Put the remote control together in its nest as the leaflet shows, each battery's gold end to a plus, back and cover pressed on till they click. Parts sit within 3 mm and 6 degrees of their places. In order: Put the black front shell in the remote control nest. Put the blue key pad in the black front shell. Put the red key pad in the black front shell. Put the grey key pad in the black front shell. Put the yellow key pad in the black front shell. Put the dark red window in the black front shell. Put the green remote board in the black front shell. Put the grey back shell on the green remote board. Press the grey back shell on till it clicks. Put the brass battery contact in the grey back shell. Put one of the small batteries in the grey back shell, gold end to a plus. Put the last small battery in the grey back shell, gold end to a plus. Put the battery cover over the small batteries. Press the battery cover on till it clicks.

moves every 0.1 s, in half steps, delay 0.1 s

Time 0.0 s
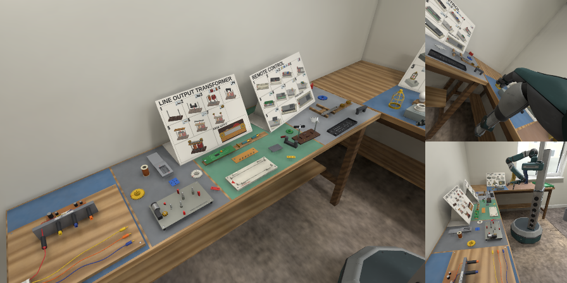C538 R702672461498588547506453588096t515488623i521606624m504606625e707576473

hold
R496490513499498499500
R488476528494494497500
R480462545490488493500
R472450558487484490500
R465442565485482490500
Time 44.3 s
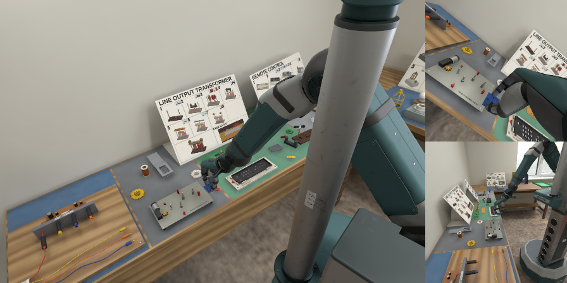C538 R488671405490599494444499583009t515530624i516564625m507544566e547548348

R506500494
hold
hold
B503500501
B511500501
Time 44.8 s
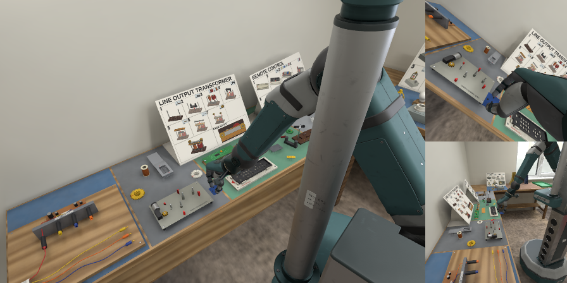C538 R491670403491599494445500583009t515530624i516564625m507544566e549546347

B522500502
B534500503
B545500504
B554500505
B561500506
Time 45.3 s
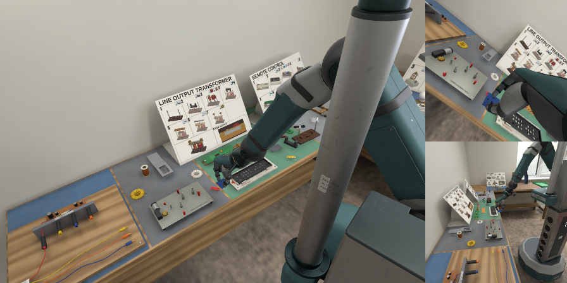C538 R499670412491599494444500583009t515530624i516564625m507544566e558546356

B566501507
B569501507
B569500505
B567500504
B562500506
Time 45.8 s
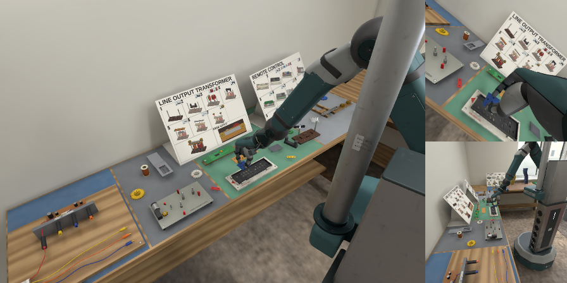C538 R520670434491599494442500582009t515530624i516564625m507544566e580546380

B556500506
B548500504
B539500504
B527500503
B515500501
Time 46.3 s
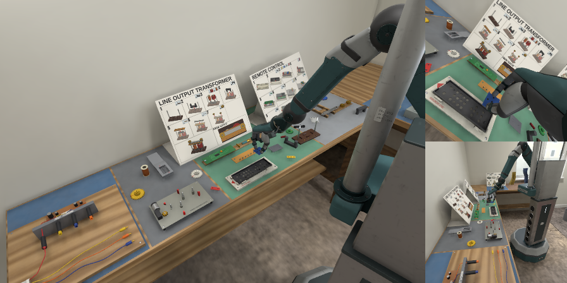C538 R536670453491599493441500581009t515530624i516564625m507544566e597546400

hold
hold
hold
hold
R496524484497504506500 B500500500
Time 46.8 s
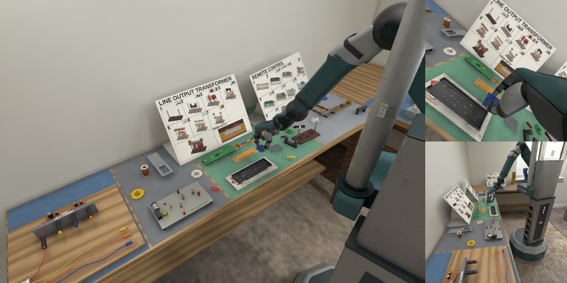C538 R538670456491599494441500580009t515530624i516564625m507544566e599546403

R490550470494508508500
R488566467494508508500
R486566477496504507500
R490558487
R492546494
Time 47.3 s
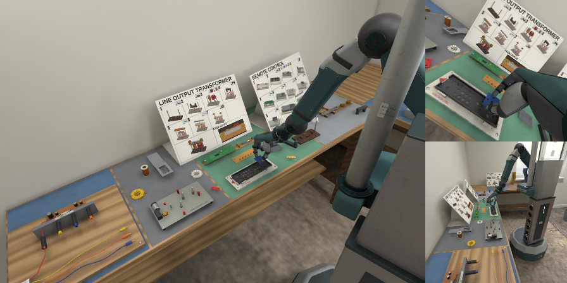C538 R536682450485598490444500583009t515530624i516564625m507544566e593553406

R496526499
R499508499500500500500
R500500500
hold
hold
